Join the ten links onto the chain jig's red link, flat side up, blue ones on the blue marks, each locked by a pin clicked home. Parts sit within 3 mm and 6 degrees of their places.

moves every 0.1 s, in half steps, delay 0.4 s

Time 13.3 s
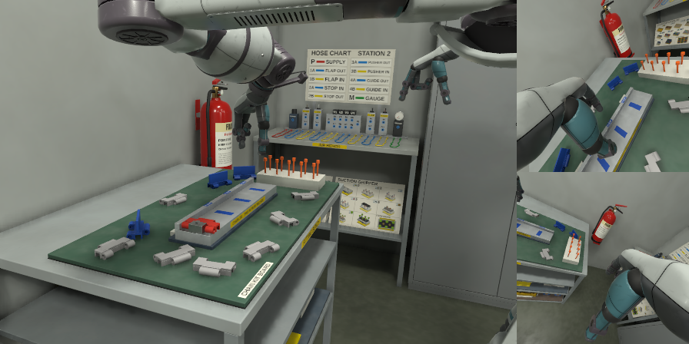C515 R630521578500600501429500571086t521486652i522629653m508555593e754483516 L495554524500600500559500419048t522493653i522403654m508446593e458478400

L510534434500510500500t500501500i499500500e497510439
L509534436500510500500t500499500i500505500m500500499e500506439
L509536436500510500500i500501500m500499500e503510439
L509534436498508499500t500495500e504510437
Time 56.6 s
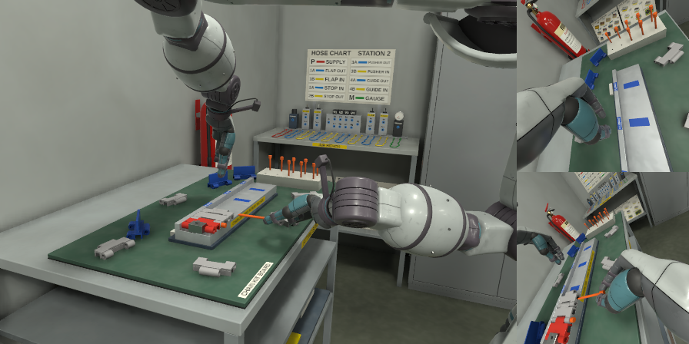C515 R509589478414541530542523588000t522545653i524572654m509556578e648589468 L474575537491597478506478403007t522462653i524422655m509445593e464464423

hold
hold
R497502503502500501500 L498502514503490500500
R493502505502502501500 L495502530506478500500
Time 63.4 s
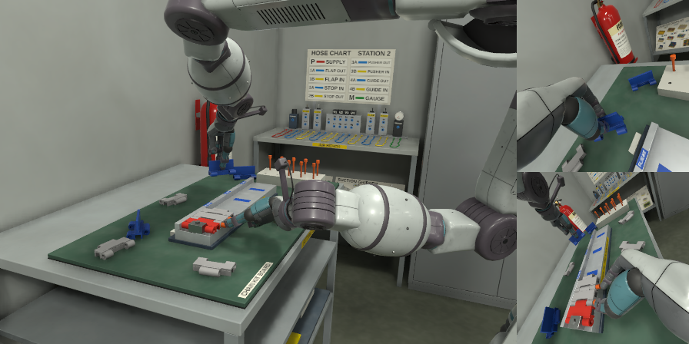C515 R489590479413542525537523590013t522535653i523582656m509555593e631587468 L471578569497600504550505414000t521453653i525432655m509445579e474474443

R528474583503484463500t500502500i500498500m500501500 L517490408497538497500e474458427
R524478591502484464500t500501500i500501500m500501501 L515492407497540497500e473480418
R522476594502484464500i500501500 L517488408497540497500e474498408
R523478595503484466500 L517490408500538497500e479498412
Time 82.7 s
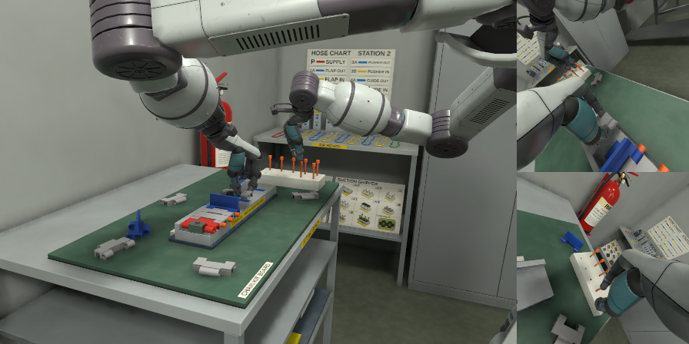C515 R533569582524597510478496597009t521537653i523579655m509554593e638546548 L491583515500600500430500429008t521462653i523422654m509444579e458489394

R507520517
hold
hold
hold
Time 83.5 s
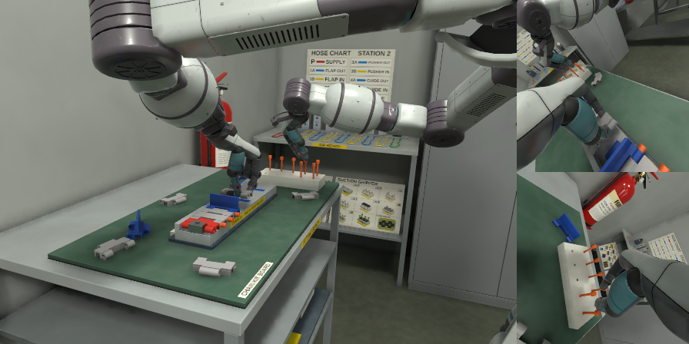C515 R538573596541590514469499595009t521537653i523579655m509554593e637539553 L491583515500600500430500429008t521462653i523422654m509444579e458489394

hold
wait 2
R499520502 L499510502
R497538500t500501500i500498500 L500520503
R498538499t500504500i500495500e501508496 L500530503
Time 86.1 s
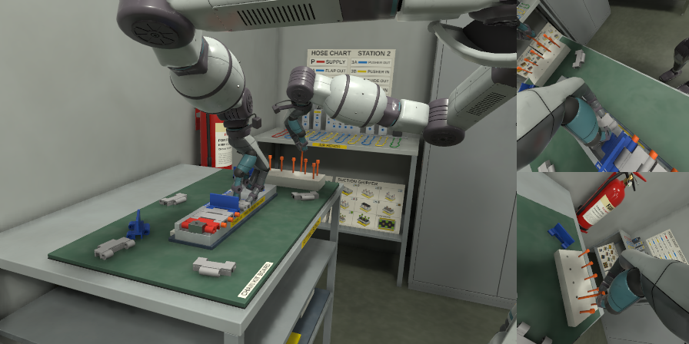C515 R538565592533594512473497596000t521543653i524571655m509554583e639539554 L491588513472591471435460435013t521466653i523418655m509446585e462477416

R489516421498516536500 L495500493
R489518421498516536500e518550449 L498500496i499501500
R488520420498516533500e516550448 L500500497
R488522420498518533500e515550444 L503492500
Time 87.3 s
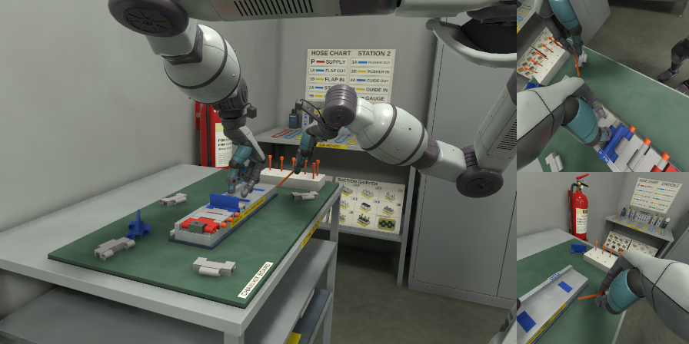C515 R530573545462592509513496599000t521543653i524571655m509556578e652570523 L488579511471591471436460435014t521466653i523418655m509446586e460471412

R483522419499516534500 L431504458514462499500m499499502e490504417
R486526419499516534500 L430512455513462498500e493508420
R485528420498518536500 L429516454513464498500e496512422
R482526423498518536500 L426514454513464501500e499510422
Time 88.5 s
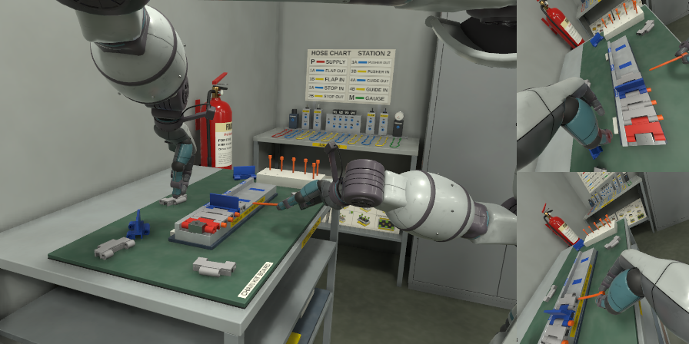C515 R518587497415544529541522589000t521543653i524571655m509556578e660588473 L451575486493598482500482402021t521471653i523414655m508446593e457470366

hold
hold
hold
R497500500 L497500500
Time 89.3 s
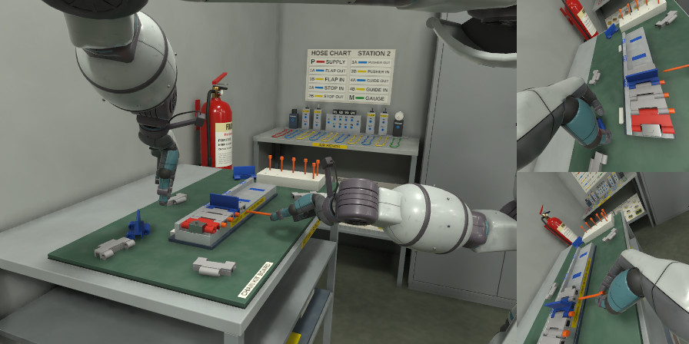C515 R514592495414540530542523588000t521543653i524571655m509556578e658589471 L445577482495599485511486402021t521471653i523414655m508446593e458472361

R490500505 L470510479507480498500
R488498505 L452518466510474498500
R488498505 L441520459511470499500
R483500507 L435522456511468499500e510514458
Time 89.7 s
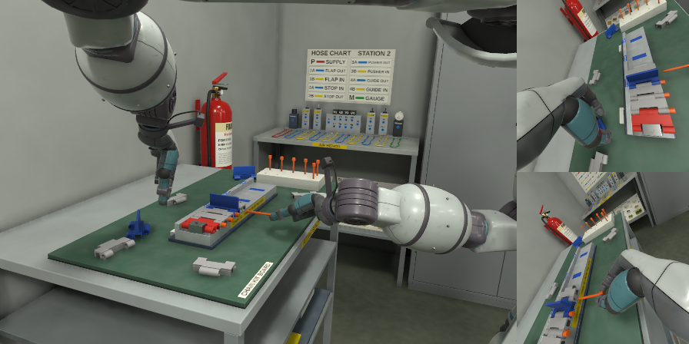C515 R514592495414541530542523588000t521543653i524571655m509556578e658589470 L445577482494599485511486402021t521471653i523414655m508446593e458472361

R479500508 L435524456511466499500e510512461
R474500512 L439532457511466499500e509518465
R470502513 L444540461511468499500e508524473
R467500513 L461542474507480501500
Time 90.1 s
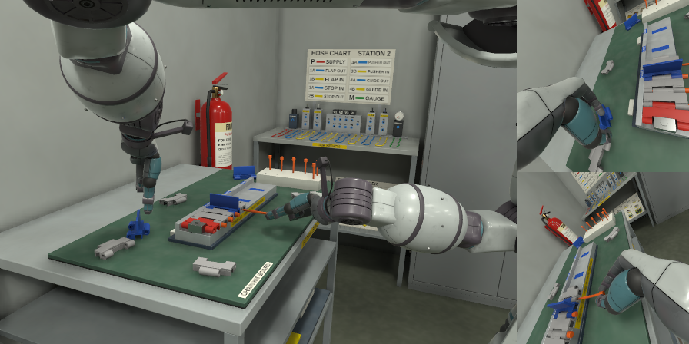C515 R511592496414539531542523588000t521543653i524571655m509556578e656589470 L434580475498600491531492405021t521471653i523414655m508446593e460474354

R467498513t501506499i501494498 L481538488504492501500
R478502510t500502499i500498499e476498509 L497528497502498501500
R489500506t500499500i500501500
R495500503
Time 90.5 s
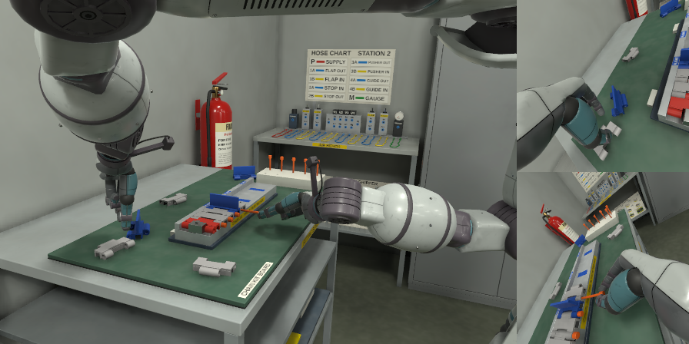C515 R506592498413539531542523588000t521543653i524571655m509556578e651589471 L423587467501600499552498414021t521471653i523414655m508446593e461478347

Rt501499500i500501500
Rt500496500i499505500m500498503
R501500498t500493500i499508500m500499505
R504500498t500493500i499508500m500499510
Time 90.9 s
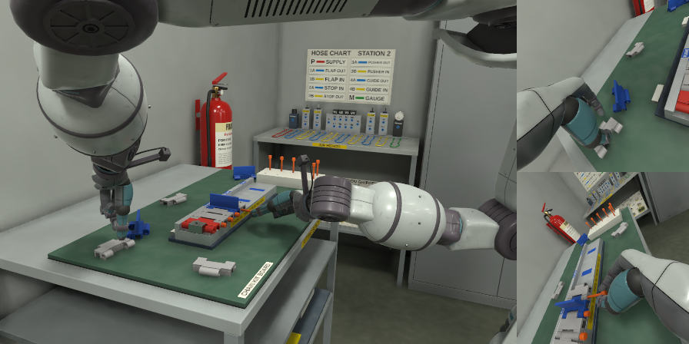C515 R502592500414539531542523588000t521543653i524571655m509556578e646589472 L421591466500600500553500415021t521471653i523414655m508446593e462481347

R508502497
R529502488m500500505
R547500480i500501500m500500503e545502491
R539500483m500500503e535500496
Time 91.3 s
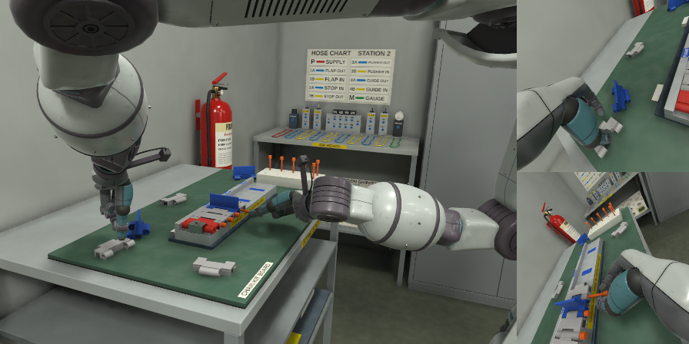C515 R502592500414539531542523588007t521538653i524577655m509554582e646589472 L421592466500600500553500415021t521471653i523414655m508446593e462481347

R517500493 L500498500
Rm500500503
hold
hold
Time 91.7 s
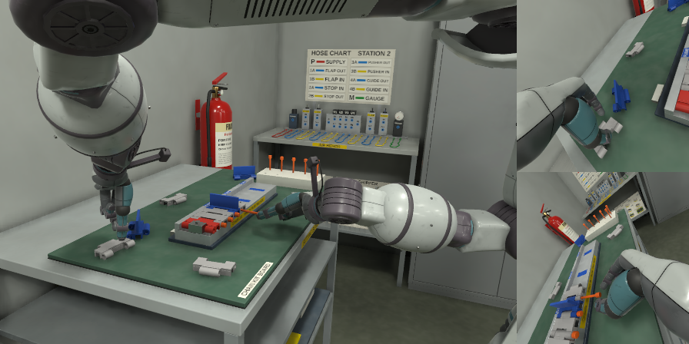C515 R507592498414540531542524588012t521535653i523581655m509554589e651589471 L421592466500600500553500415021t521471653i523414655m508446593e462481347

hold
R502498501
R502498501 L500498500
hold
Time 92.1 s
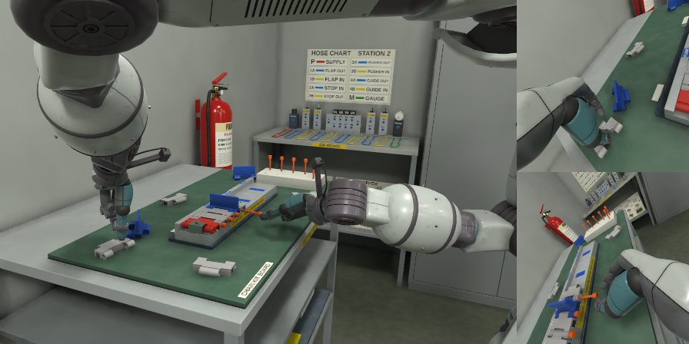C515 R509592497414540531542523588012t521535653i523581655m509554592e653589471 L421592466500600500553500415021t521471653i523414655m508446593e462481347

L500500500
hold
hold
R504500498 L502522501
R507500495 L502542501t500499500i500502500
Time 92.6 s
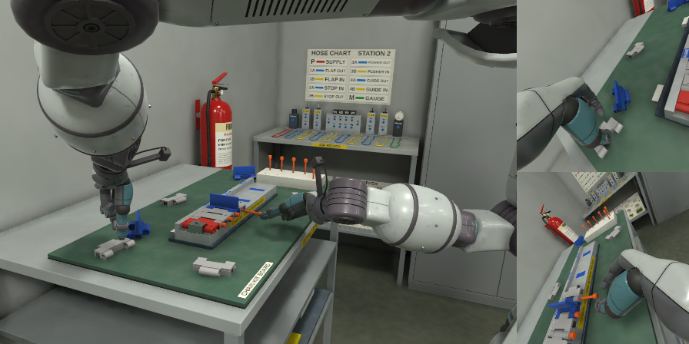C515 R509592497414539531542524588012t521535653i523581655m509554593e653589471 L421591466500600500553500415021t521471653i523414655m508446593e462481347

R499498483500494497500 L502544501t500496500i500506500
R488492474500488497500 L499522502
R484492476500490497500 L500508500500494500500t500496500i500506500
R485498487498494499500 L501504498500490500500t500496500i501506500
R480498501e482500511 L501502498500488500500i501506500
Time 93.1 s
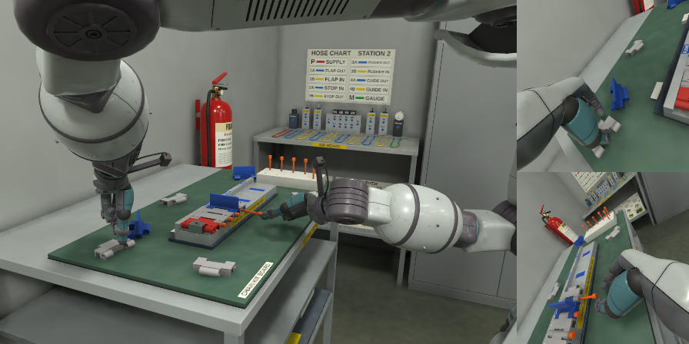C515 R510592496414540531542524588012t521535653i523581655m509554593e654589471 L422596466500600499553499415020t521471653i523414655m508446593e461483348

R475496510 L498500499499488502500t500497500i500502499
R471498512 Lt500499500i500503499
R467498513 L500500500500498500500t500496499i500505498m500500498
R467498513 Li501506499m501501496
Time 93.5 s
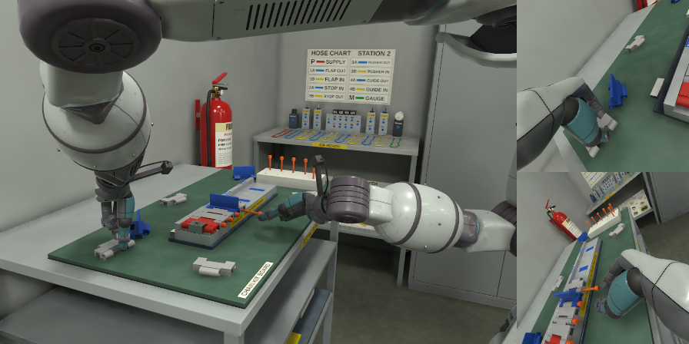C515 R507591492413541526537523590012t521535653i523581655m509554593e653589470 L422599466500600500556499417013t521466653i523420655m508446593e462485349

R461500517 L497498500i501504499
R463502515e471496515 L497494500m500500496
R464500516i500502501 L499484502m500500496
R466500515 L499464502m500500496
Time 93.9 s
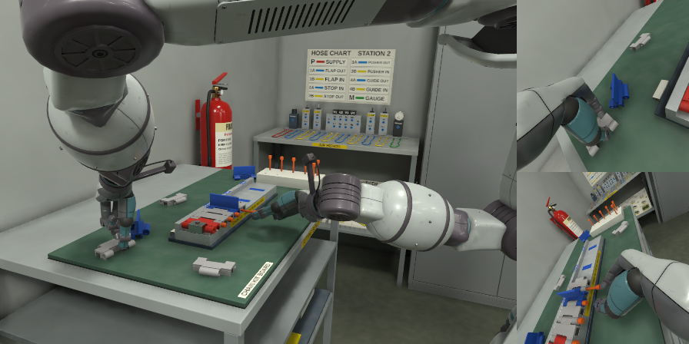C515 R503590494413542526537523590012t521535653i523580654m509554593e648589471 L422599466500600499560499420011t521465653i523423655m508446593e462486349

R471502512 L500452500e501474487
R479500508 L498462499t501496499i500504499m500499497
hold
hold
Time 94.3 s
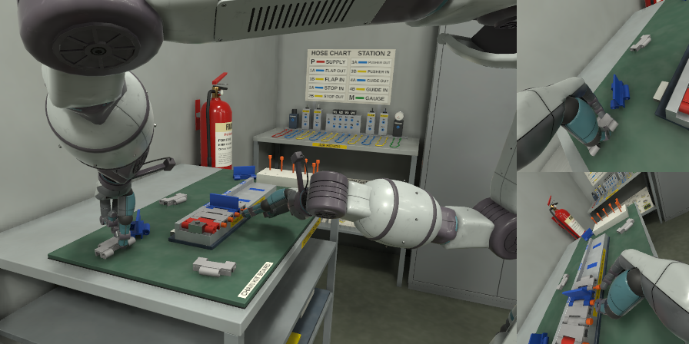C515 R497590496413541526538523590012t521535653i523580655m509554593e642588473 L422597466500600499560500420010t521465653i524423655m509446588e462485348

R483502507
Ri500502501
hold
Ri500503501 L496506502
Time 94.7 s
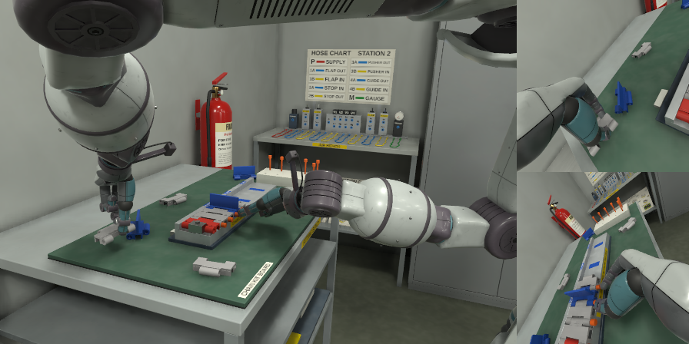C515 R495590497413542526538523589012t521535653i523580655m509554593e640588472 L422589466500600500560500420010t521465653i524423655m509445584e462481346

L495508503
L495508503
hold
hold
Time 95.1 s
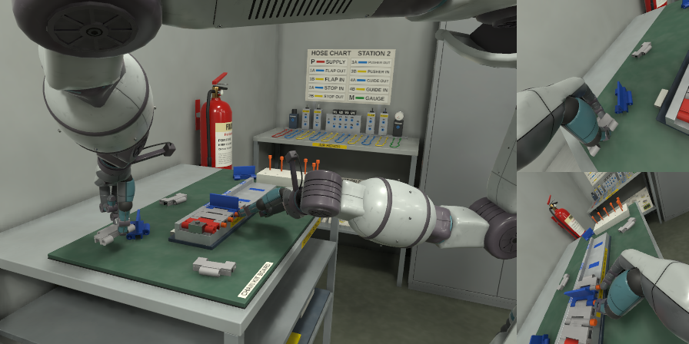C515 R495590497413542526538523589012t521535653i523580655m509554593e640588472 L422589466500600499560500420010t522465653i524423655m509445584e462481346

R486502507 L499500502
R503502500 L505476507500508500500
R524500494500494500500i500500501 L514452515500516500500
R544484501502492489500i500497499e538500523 L532442528500526500500
R558466513501488477500t501504500i501492498m500500499e537496540 L554450539500534500500
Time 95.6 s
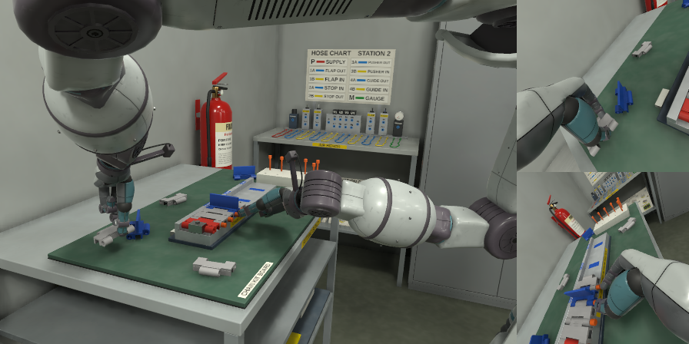C515 R495590497413542526538523589012t521535653i523580655m509554593e640588472 L422590466500600499560500420010t522465653i524423655m509445584e462482347

R553458536502484470500t500500501i500498499m500501500e525492556 L566460550500538500500
R545468555503484466500t500499500e516488564 L570474554498538499500t500495499e489480533
R538476566503484463500t500502500i500498500m500500499e509484572 L570486556498538499500t501494499i501505499m500500499e488484540
R533474572502484464500t501507498i501493498m500500496e503480575 L570484559500540500500t501493499i501506499m500500497e489488546
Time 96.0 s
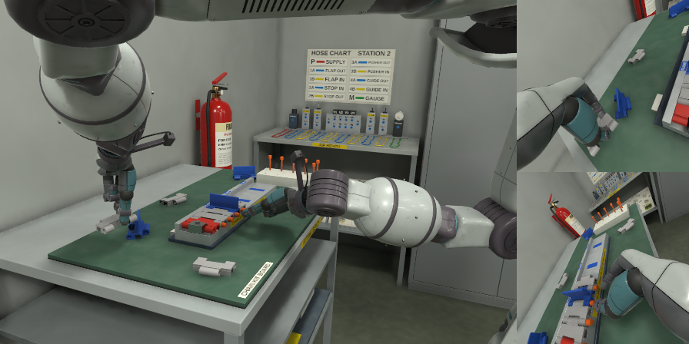C515 R499590496414544524536522591012t521535653i523581656m509554593e644588474 L424583469500600500552500414010t522465653i524423655m509445584e462478345

R533476574502484464500t501509498i502491498e501476578 L573486559501540498500t501492498i501507498e489492549
R535480576502484464500t500499501i500504501m500500502e499474579 L577488557500538497500i501509498m500499497e491496553
R533478577503484466500i499507502m500500503e497470580 L578488560500538497500t500492498e491500556
R531478577503484466500m500500503e498466578 L579488561500540500500t500491498m500499498e493504560
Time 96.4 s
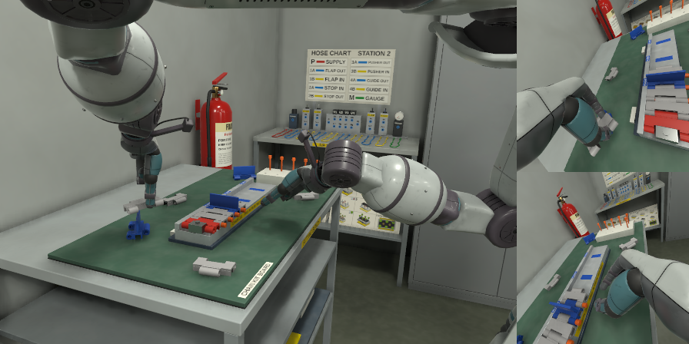C515 R509583506424563517531512594011t521535653i523578655m509555592e648586486 L438576480499600499527500404010t522465653i524423655m509445583e460475351

R531480580502484464500e496464577 L578492560500540500500t501491498m500500499e494506561
R531480580502484464500e496460577 L575488560501538498500t501492499i501508498e496508563
R532482579502484464500e498458575 L575490560500538497500t501491498e496512565
R531482580502484464500e499456574 L576490559498538499500t501492499e499516568
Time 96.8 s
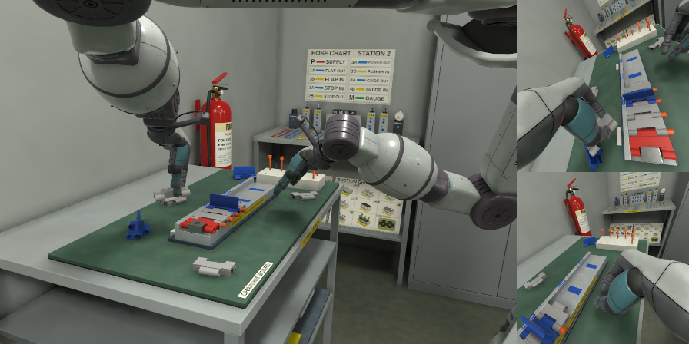C515 R517580521440579510522504598006t522539653i524576655m509554592e648581502 L454574492499600500499500400010t522464653i524424655m509444580e458473362

R532482582502484464500e499454571 L575492558500538500500t501495499i501505499e500518569
R532482582503484466500e500452567 L573496556501538498500t501494499i501506499m500500501e505520571
R532482579503486466500e500450564 L570502554501538498500t501496499i501504499m500501502e506524572
R531482577503486466500e500448561 L567508551500538500500t501495499i501506499m500501503e510528573
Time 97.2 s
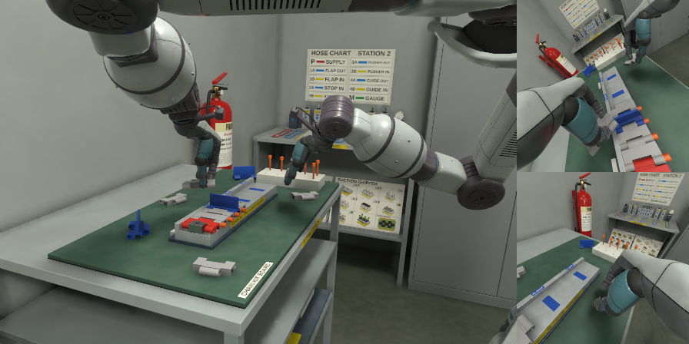C515 R524577537461592507511497599009t522537654i524579655m509554592e648573518 L469572505499600500471500404010t521464653i524424655m509444579e456475375

R529486576502484464500e500450558 L561528543500536500500t501494499i501507498m500501502e513536570
R529486576502484464500e501450554 L550548534500530500500t501493498m500500499e515544561
R529486576502484467500e500450551 L530556518500516500500t501492498i501508497e511540539
R528486575502484467500 L513546506501506498500t501490498i501509498m500499498e507528517
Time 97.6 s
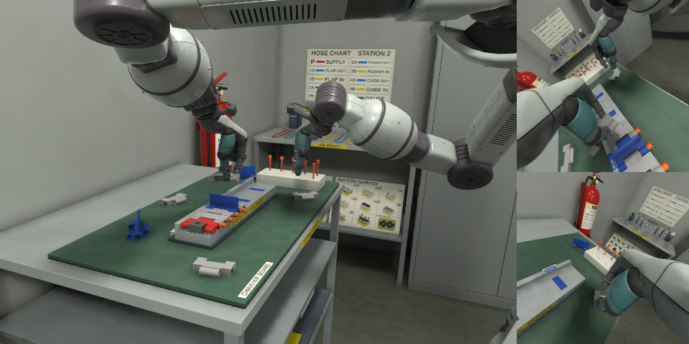C515 R531573554484599506499494600009t522537654i524579655m509554592e648563532 L485571517500600500446500416010t521464653i524423655m509444580e457479390

R527490569503484466500 L501528498e503516503
R527494566503484466500 L500510497t501493498i500506498
R524498564503484466500 Lt501495499i501506498
R524508558502486467500 Lt501496499i501504498m500501502
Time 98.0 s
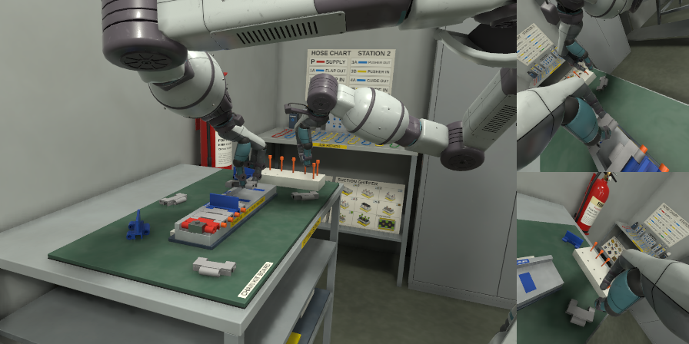C515 R539570570509599507486494599009t522537654i524579655m509554592e648552543 L495579524500600500430500429009t521464653i524424655m509445580e459487403

R517520544503490479500 Lm500501503
R513526530501494490500 Li500504499m500501503
R508520515 Lm500500502
hold
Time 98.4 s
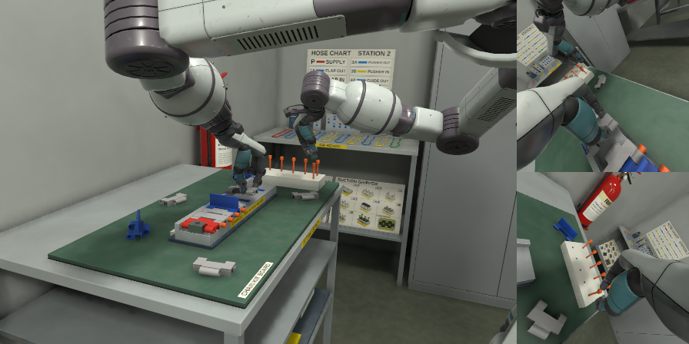C515 R545569585532594512474497596009t522537654i524579655m509554592e647543551 L495583524500600501429501429010t521464653i524424655m509444579e460489403

hold
hold
hold
hold
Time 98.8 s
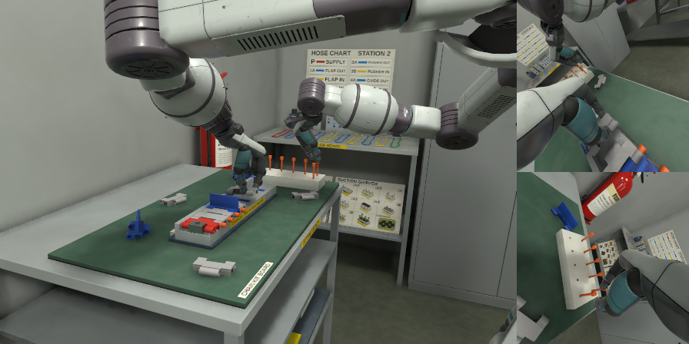C515 R548573592542590514469500595009t522537654i524579655m509554592e647541553 L495583524500600500429500429010t522464653i523423655m509445582e460489403

L502498501
L503496500
hold
hold
hold
